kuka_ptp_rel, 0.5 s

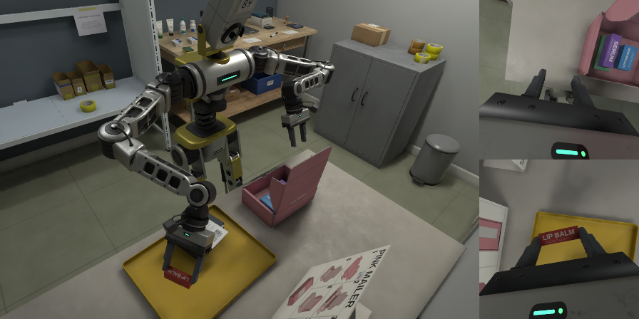R joints 81 67 -91 85 -129 80 -86, 503 -531 980, 21 -55 -81, -94 -35 -1, 73. L joints 76 49 -81 136 -120 91 -101, 373 142 1002, 38 -4 -93, -9 -100 0, 50. Torso joints 468. Base. Camera 884 -741 1684, -54 57 -62, 70 71 4

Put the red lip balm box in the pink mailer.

R: PTP_REL {A1 -0.02, A2 0.56, A3 -7.49, A4 29.81, A5 -18.74, A6 6.15, A7 10.11}
R: GRIP(66.7)
L: PTP_REL {A1 0.25, A2 -0.02, A3 0.22, A4 0.00, A5 0.42, A6 0.18, A7 -0.04}
SET_torso({t1 -2.0})
